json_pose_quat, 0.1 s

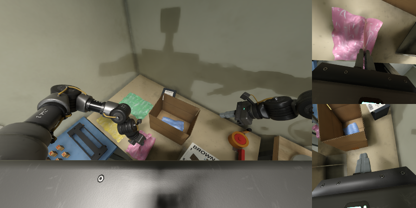R 389 -362 279, 29 50 -82, 87 -50 0, 0. L 286 95 87, -16 -25 -95, -49 -82 30, 6. Base. Head 0 56. Camera 122 3 784, 56 0 -83, 0 -100 0
{"right": {"position": [0.389, -0.362, 0.279], "rotation": [0.151, -0.826, -0.476, -0.262], "gripper": 0.000}, "left": {"position": [0.286, 0.095, 0.087], "rotation": [0.145, 0.952, -0.264, -0.045], "gripper": 0.006}, "base": [0.000, 0.000, 0.000], "head": [0.001, 0.977]}

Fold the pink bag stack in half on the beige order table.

{"right": {"position": [0.388, -0.364, 0.278], "rotation": [0.151, -0.826, -0.476, -0.263]}, "left": {"position": [0.300, 0.117, 0.069], "rotation": [0.187, 0.944, -0.267, -0.052], "gripper": 0.000}, "head": [0.004, 0.978]}
